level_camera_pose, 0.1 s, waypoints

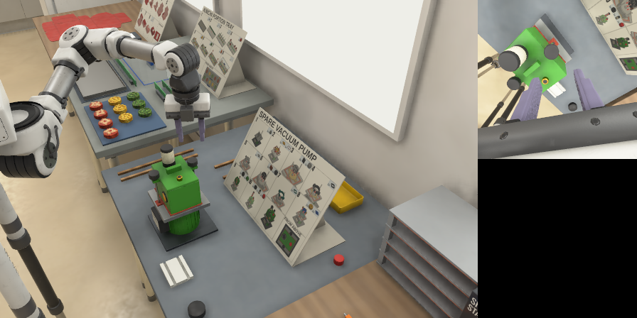R -148 626 941, -1 100 4, 100 1 3, 46. Base. Camera 953, -2 60 80, 100 3 0
R463656485499600504600501503046 B500500500

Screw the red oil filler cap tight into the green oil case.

R469657483500600500600500503046
